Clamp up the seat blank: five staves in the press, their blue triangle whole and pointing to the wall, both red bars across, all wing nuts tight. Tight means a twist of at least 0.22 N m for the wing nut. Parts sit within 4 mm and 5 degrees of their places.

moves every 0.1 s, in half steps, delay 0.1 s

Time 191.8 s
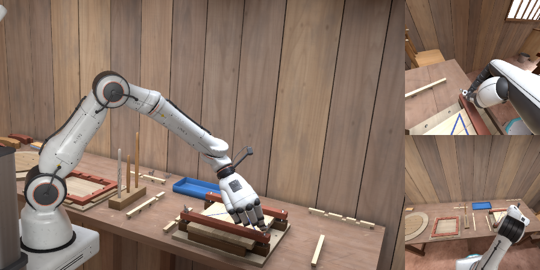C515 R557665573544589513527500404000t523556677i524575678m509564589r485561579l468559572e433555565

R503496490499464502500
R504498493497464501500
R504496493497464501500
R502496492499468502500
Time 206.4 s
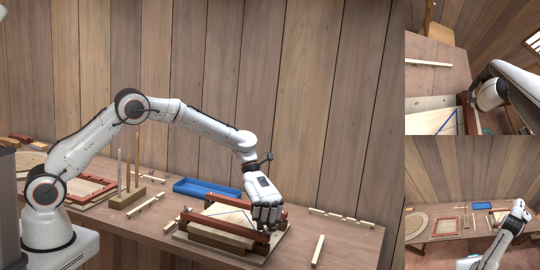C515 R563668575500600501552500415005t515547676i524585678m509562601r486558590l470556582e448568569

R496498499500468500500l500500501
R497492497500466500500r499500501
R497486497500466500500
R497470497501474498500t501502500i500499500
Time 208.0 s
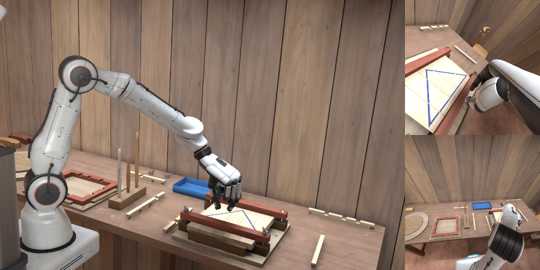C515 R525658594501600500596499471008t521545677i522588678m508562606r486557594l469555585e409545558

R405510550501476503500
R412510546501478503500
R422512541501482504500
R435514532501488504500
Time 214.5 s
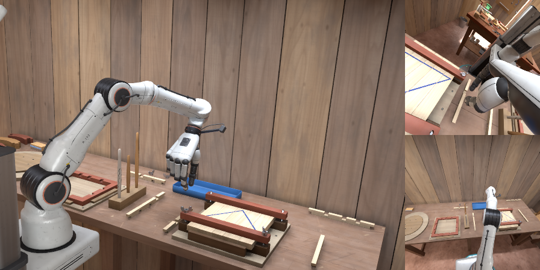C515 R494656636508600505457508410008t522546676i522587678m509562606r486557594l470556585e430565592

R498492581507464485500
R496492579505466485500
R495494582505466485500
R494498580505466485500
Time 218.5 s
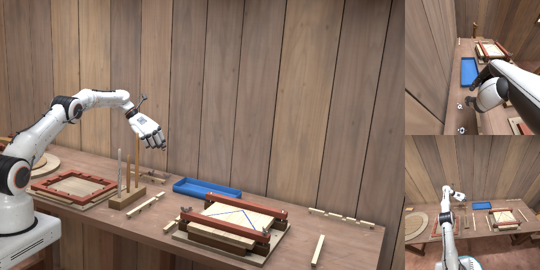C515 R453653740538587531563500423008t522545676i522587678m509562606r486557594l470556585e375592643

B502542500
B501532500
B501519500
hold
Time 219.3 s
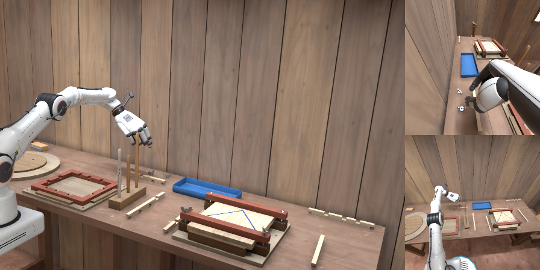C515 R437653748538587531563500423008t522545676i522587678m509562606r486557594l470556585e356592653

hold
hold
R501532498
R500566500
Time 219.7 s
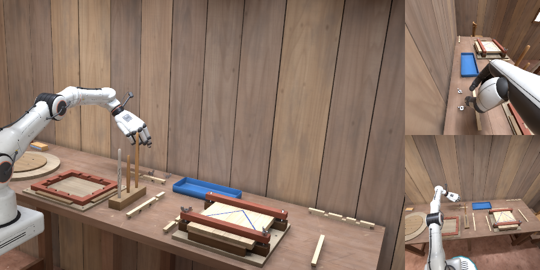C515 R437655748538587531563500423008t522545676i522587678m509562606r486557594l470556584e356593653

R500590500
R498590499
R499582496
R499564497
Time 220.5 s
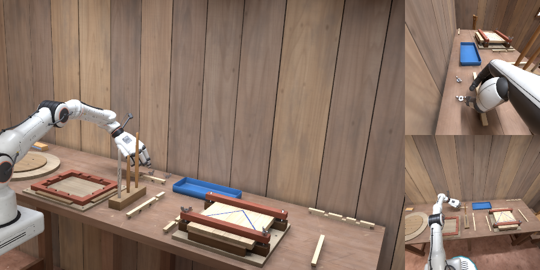C515 R437680748538587531563500423008t522545676i522587678m509562606r486557594l470556585e357600656

R506500502500490500500
R511500504500480500500
R514500502500472500500
R516502503500468500500
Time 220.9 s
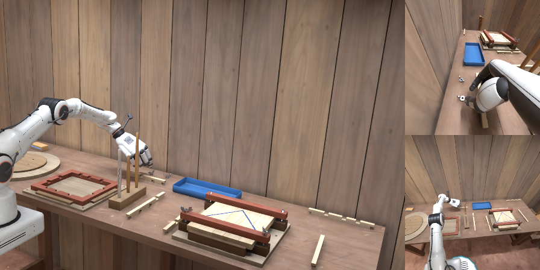C515 R439680749534587536573500432008t522545676i522587678m509562606r486557594l470556585e358594653

R514508502500468500500
R510516501502474501500
R506528500502484501500
R500536500
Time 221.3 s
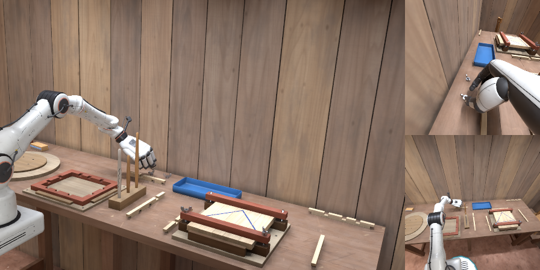C515 R441683750527587541584500446008t522545676i522587678m509562606r486557594l470556585e359589650

R498536499
R499528497
R501514498
hold
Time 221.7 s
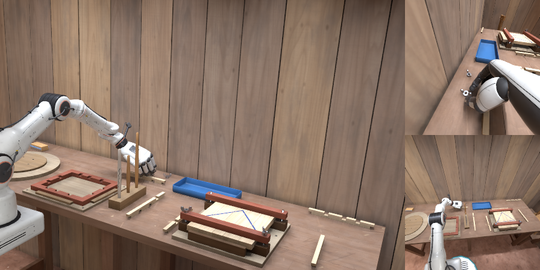C515 R441691751526587542585500447008t522545676i522587678m509562606r486557594l470556585e360592651

hold
hold
Rt500505500i500497500
hold
hold
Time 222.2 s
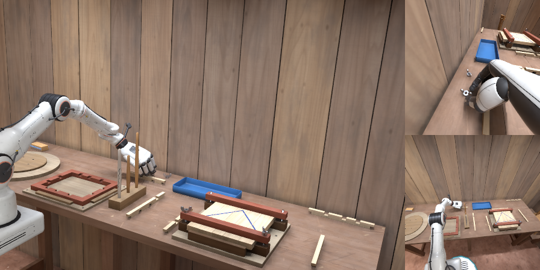C515 R441691751526587542585500447003t522549677i522585678m509562605r486557594l470556585e360592651

Rt499504500i500497500
Rt499504500i500497500
Rt500504500
Rt500504500i500497500
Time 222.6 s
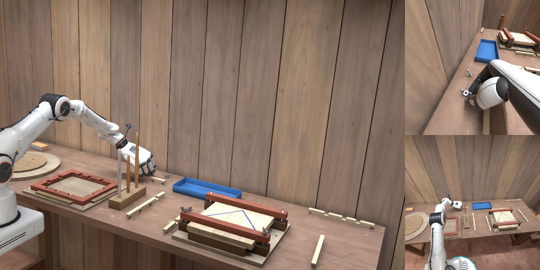C515 R441691751526587542585500447000t521553677i523582678m509562605r486557594l470556585e360592651

Rt500504500i500497500
Rt500504500i500497500
Rt500504500i500496500
Rt500503499i500498499
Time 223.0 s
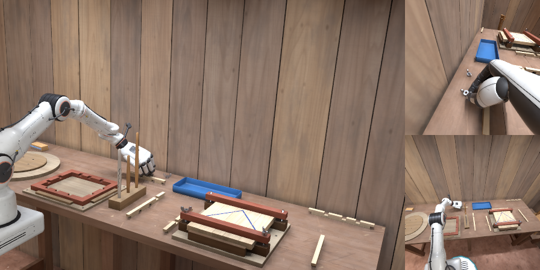C515 R441691751526587542585500447000t521557677i523579678m509562605r486557594l470556585e360592651

Rt501509496i502491496m500500497r500501497l500500497
Rt502516494i503485494m500499495r500500496
Rt502517494i503483494r500500496l501500496
R499498497m500500495r500500496l501501496
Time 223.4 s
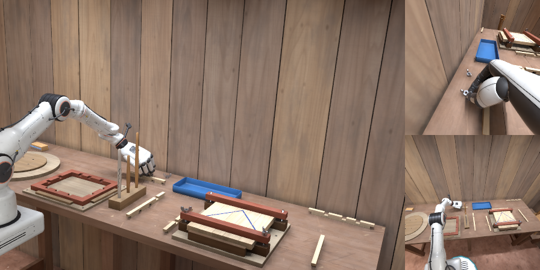C515 R441691751526587542585500447000t521558676i524578677m509561602r486557591l470556582e360592651

Rm500500495r500500496
Rt502516494r500501496l501501497
Rm500500496r500501496l500501497
R501498498m500500496r500501496l500501497
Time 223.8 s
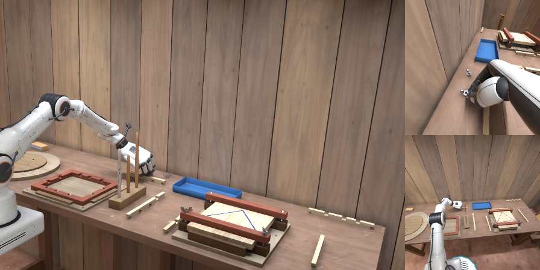C515 R441691751526587542585500447000t521558676i523578678m509561596r486557585l470557577e360592651

hold
Rm500500496r500501496l500501497
R501490498
R499474497m500501497r499502498l500501498
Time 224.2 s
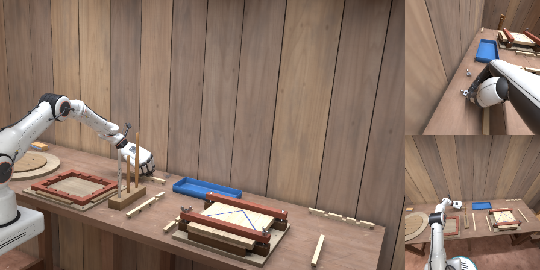C515 R441691751526587542585500447000t521558676i523578678m509562592r486558582l469559574e360592651

R499452496
R499432497m500502498r499502499
R501416498
R501412498
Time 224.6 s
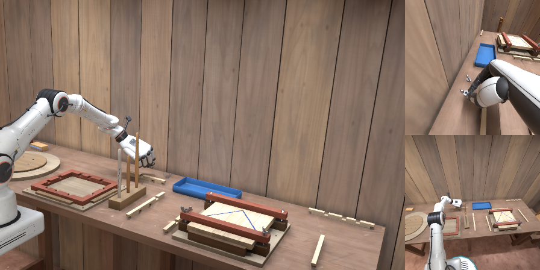C515 R441680751526587542585500447000t521558676i523578678m509564590r486560580l469559573e359587649

R501414498
R501426498
R501452498
R503476499
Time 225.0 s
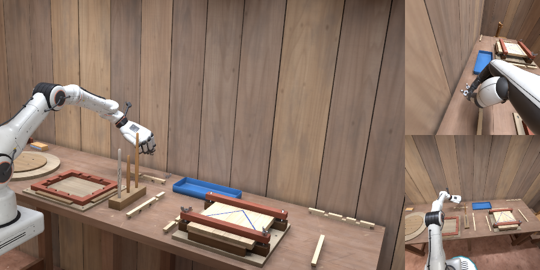C515 R441662751526587542585500447000t521558676i523578678m509564589r485560580l469559573e358580645

R501496498
R501500498500500500500
hold
R499498497
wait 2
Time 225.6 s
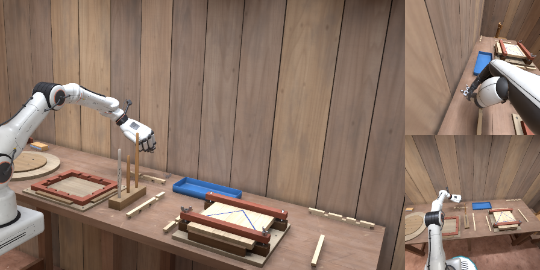C515 R441661751526587542585500447000t521558676i523578678m509564589r485560580l469559573e358580645

R499498497
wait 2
R498482499
R498466499
R499458497
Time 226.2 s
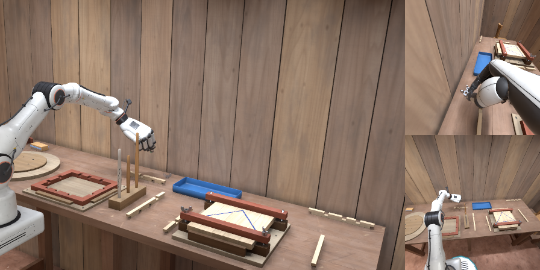C515 R441659751526587542585500447000t521558676i523578678m509564589r485560580l469559573e358580645

R499466496
R501478498
hold
hold
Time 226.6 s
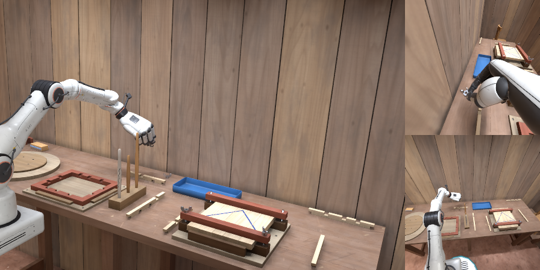C515 R441653751526587542585500447000t521558676i523578678m509564589r485560580l469559573e357578643

R499498496
hold
hold
B500496500
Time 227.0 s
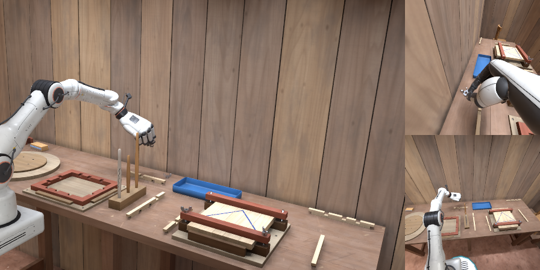C515 R441653750526587542585500447000t521558676i523578678m509564589r485560580l469559573e357578643

B499488500
B499479500
B499471500
B498464500
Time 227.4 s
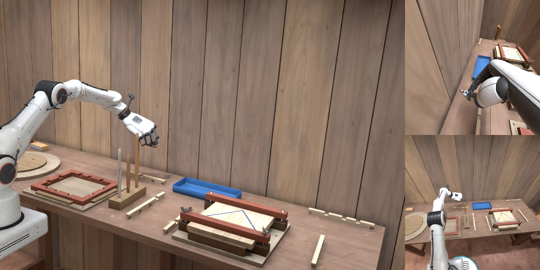C515 R446653748526587542585500447000t521558676i523578678m509564589r485560580l469559573e361578641

B498457500
B497450500
R503498499 B497445500
B497439500
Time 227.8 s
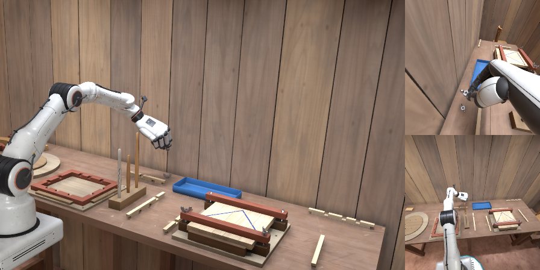C515 R467653737526587542585500447000t521558676i523578678m509564589r485560580l469559573e383578630

B497436500
B497433500
B497432500
B496430500
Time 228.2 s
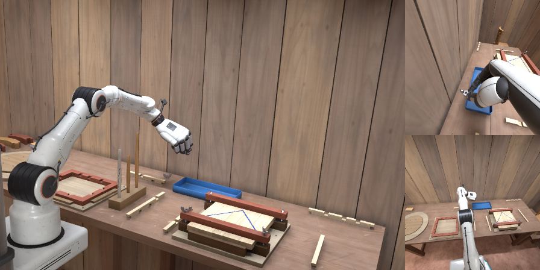C515 R490653726526587542585500447000t521558676i523578678m509564589r485560580l469559573e403578620

Rt503516494r500501499l500500499 B496430500
B497431500
B497435500
B497439500
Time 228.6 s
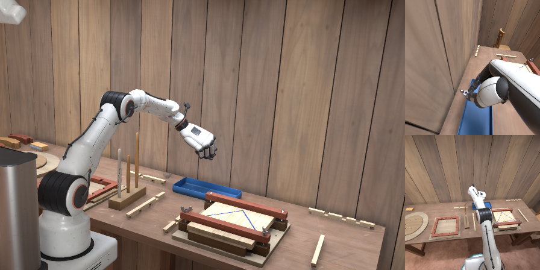C515 R517653712526587542585500447000t522558676i523578678m509564589r486561579l468559572e430578606

B497443500
B497448500
B497454500
B498460500
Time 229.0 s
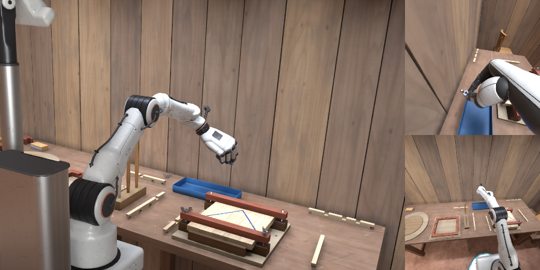C515 R539654701526587542585500447000t522558676i523578678m509564589r486561579l468559572e453578595

B499467500
B499475500
B499483500
B499491500
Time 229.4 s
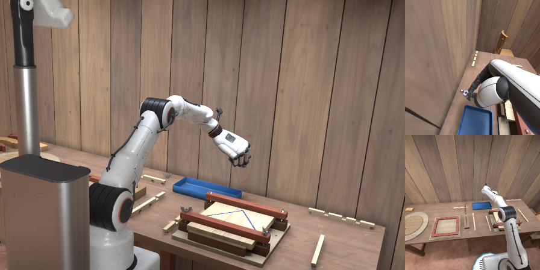C515 R551654695526587542585500447000t522558676i523578678m509564589r486561579l468559572e466578588

hold
hold
hold
hold
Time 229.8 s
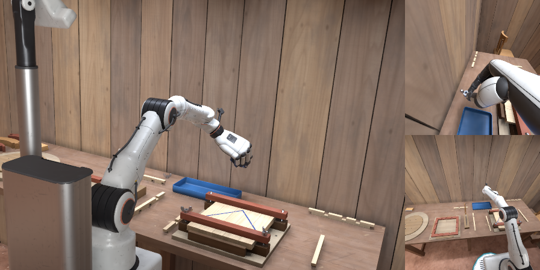C515 R552653694526587542585500447000t522558676i523578678m509564589r486561579l468559572e468578587

R498498493
R482502476500494500500
R466506456500488500500
R454504438500484500500
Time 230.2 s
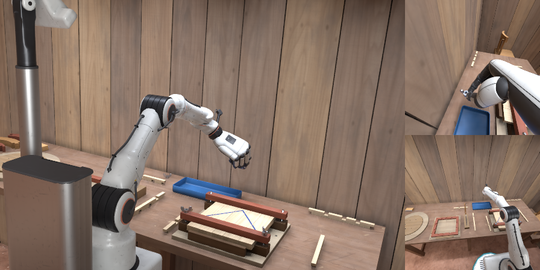C515 R549654691525587542586500450000t522558676i523578678m509564589r486561579l468559572e467575585

R445506426500480500500
R442508423500478500500
R440510418499474502500
R441510419499474502500
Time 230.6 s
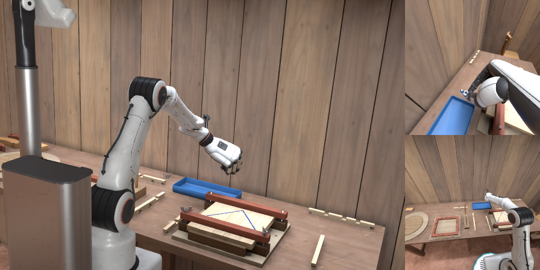C515 R537656675518586547593499464000t522558676i523578678m509564589r486561579l468559572e461559569

R441510419497476501500
R439514420497476501500
R442516425499478502500
R452524439499486504500
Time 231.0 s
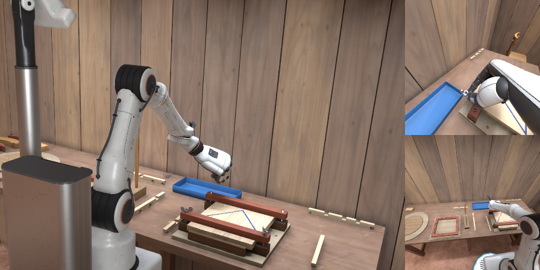C515 R523659658509587549599499483000t522558676i523578678m509564589r486561579l468559572e455548551

R467528458497494501500
R481524479497498501500
hold
hold
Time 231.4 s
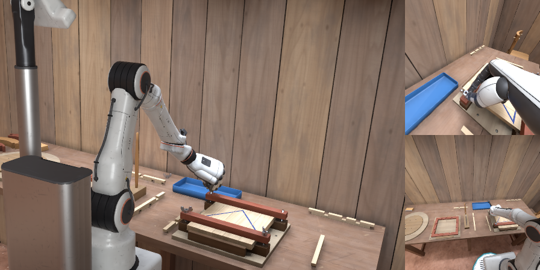C515 R517664651507587549599500487000t522558676i523578678m509564589r486561579l468559572e452545544

hold
hold
hold
R501498496
R503498497
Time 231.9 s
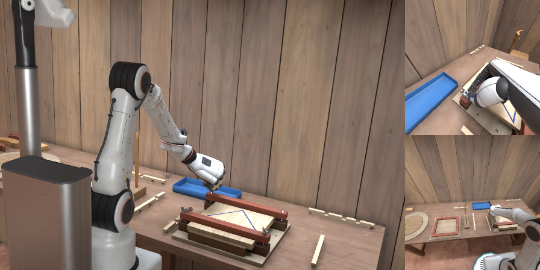C515 R517664651506587549599500487000t522558676i523578678m509564589r486561579l468559572e452545544

hold
hold
hold
R498502499
R498506499500498500500
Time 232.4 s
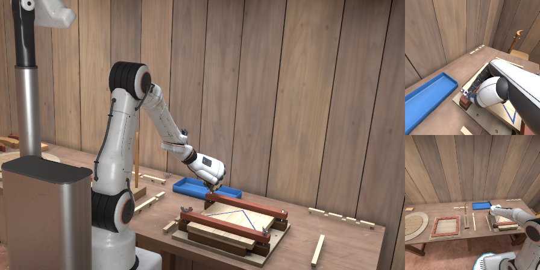C515 R517664651506587549599500487000t522558676i523578678m509564589r486561579l468559572e452545545

R499504497
hold
hold
hold
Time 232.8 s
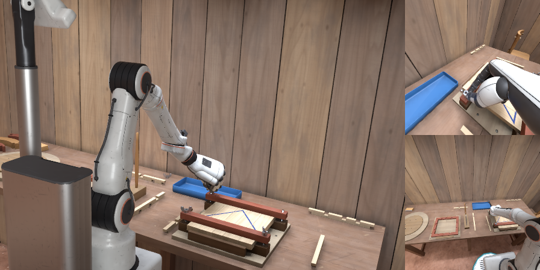C515 R517665651506587549599500488000t522558676i523578678m509564589r486561579l468559572e452546545

R498502499
R497504501
R500504500
R501504498
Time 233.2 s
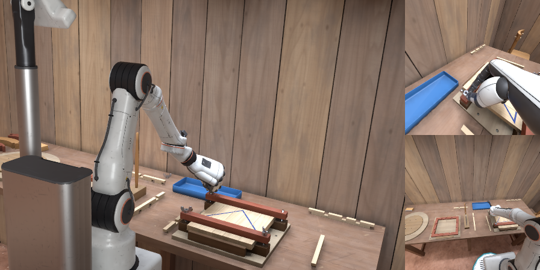C515 R517666651506587549599500488000t522558676i523578678m509564589r486561579l468559572e452546545

R501506498502502501500
R501506498
R499506497
R499508497500502500500
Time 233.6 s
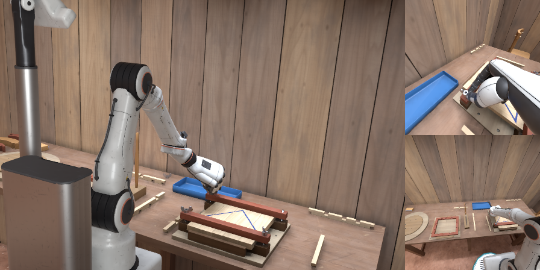C515 R517667651506587549599500487000t522558676i523578678m509564589r486561579l468559572e453546546

R496508499500512500500
R493508502498526499500
R491506503498534499500
R491504503500536500500
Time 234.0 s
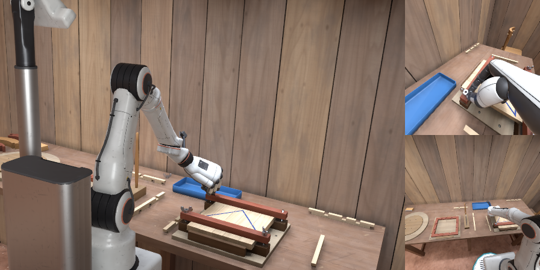C515 R516668651515587548596500471000t522560675i524576677m509564589r486561579l468559572e452548551

R491502503500536500500
R491502503497536501500
R492502506497534501500
R492502504500532500500
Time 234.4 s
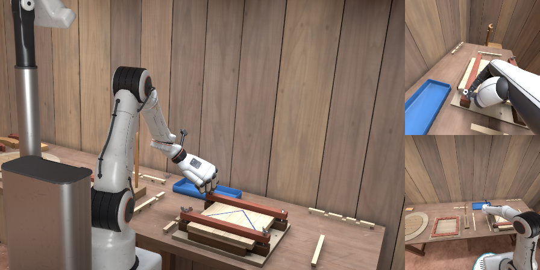C515 R515668652525587543586500449000t522559675i524577677m509564589r486561579l468559572e451550557

R492504504500528500500
R495502503499522502500
R497496503499512502500
R499492502
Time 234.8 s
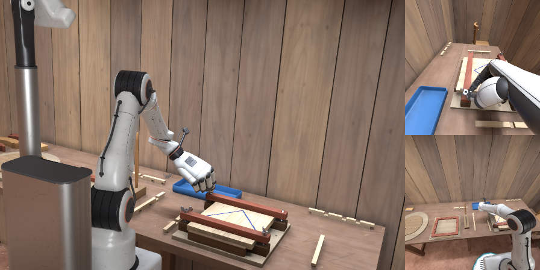C515 R514668652533587537575500433000t522559676i523578678m509564589r486561579l468559572e451554565

R500488500
R501486498
hold
hold
